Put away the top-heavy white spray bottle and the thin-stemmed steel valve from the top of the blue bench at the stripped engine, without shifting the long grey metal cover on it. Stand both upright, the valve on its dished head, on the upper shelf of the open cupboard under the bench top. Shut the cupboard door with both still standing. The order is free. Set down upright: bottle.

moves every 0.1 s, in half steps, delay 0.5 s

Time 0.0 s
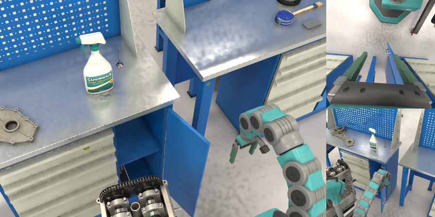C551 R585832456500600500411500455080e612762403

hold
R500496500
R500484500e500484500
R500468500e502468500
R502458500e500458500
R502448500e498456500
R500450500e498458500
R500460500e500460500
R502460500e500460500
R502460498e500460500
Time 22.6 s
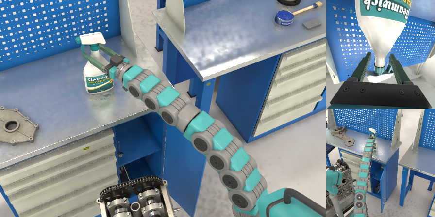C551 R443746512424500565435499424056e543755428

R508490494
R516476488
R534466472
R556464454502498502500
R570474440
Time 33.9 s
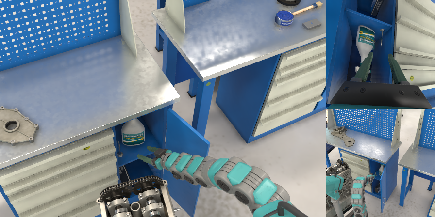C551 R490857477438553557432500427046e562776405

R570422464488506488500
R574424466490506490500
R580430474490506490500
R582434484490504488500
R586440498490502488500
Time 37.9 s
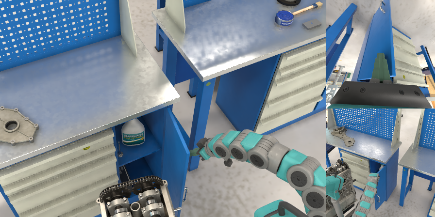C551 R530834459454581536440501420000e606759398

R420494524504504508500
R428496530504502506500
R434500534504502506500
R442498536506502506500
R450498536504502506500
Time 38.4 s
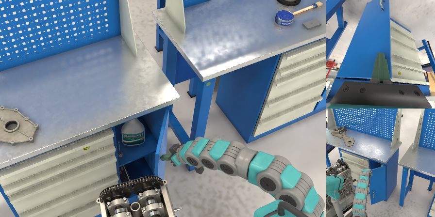C551 R504835457452578540437500422000e583759398

R456498538504502506500
R464494538504502506500
R472498534504502504500
R478500530504502504500
R480498526504502504500
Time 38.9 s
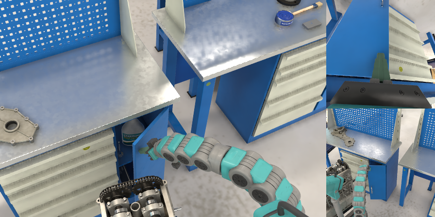C551 R486835465450575543435501424000e568761402

R484496524
R488498522502502502500
R490498520
R490498516502502502500
R494498514
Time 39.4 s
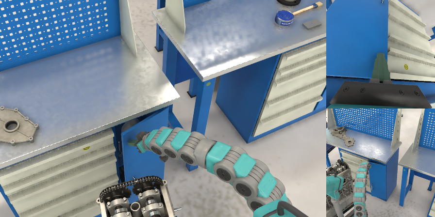C551 R476835475449573546434500425000e558765409

R498498508502500502500
hold
R502498498
hold
hold
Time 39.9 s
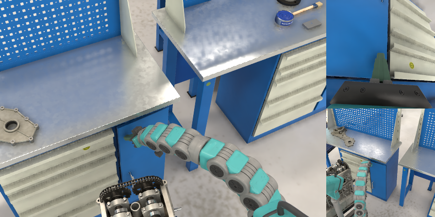C551 R472835480449572547432500426000e554766413

hold
hold
R504496498
hold
hold
hold
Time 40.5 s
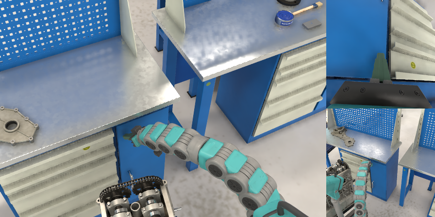C551 R471835481448571548433500426000e554766413

R514490492500500500540
R528482484500500500540
R548474476500498500540
R560472470498498500540
R564464466498498500540
R560464466498498500540
R552470470498500500540
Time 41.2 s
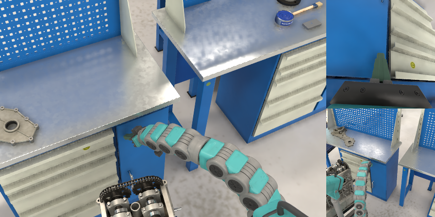C551 R474834480448571548433500426000e558765410

R544474476500500500540
R532482482500500498540
R522486488
R512492494498500500500
R506498498
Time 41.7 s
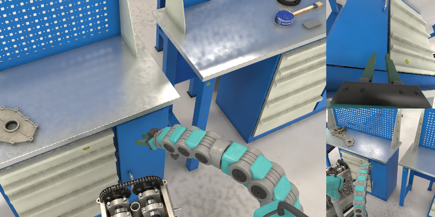C551 R489826471447571547434499425035e575759402

hold
hold
hold
hold
hold
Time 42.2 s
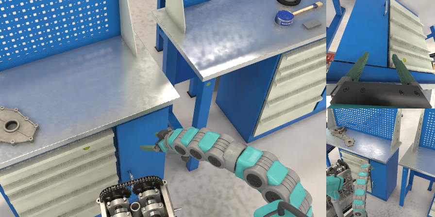C551 R496822467447571546434499425079e580757399

hold
hold
hold
hold
hold
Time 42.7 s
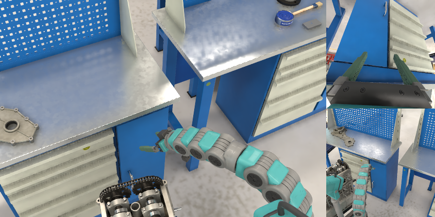C551 R496823467447571546434499425080e580757399

hold
hold
hold
hold
hold
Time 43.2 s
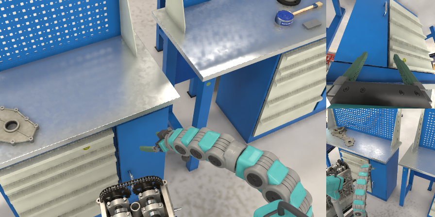C551 R496823467447571546434499425080e580757399

done
